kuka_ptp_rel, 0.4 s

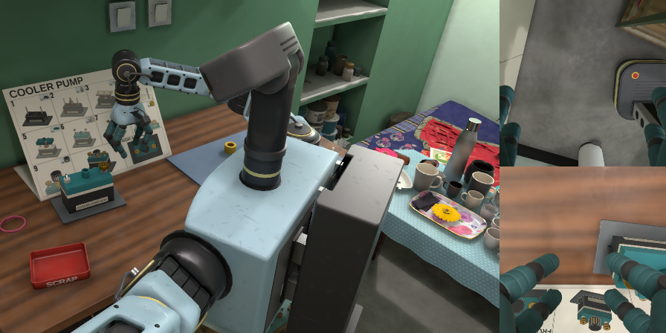R joints 88 48 -77 90 -92 102 151, 518 -248 160, 0 0 -100, 34 94 0, 38, tips 18 -27 131, 19 27 131, -19 27 131, -19 -28 131. L joints 30 119 -26 111 -64 88 -83, 337 471 221, 0 0 -100, 0 -100 0, 112, tips 19 66 131, 19 -66 131, -19 -66 131, -19 66 131. Torso joints 633. Base. Camera -160 576 811, 32 -78 -55, -89 -44 11

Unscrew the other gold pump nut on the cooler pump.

R: PTP_REL {A1 -0.98, A2 -9.36, A3 -1.56, A4 -7.31, A5 -2.68, A6 -2.16, A7 9.23}
R: GRIP(38.1)
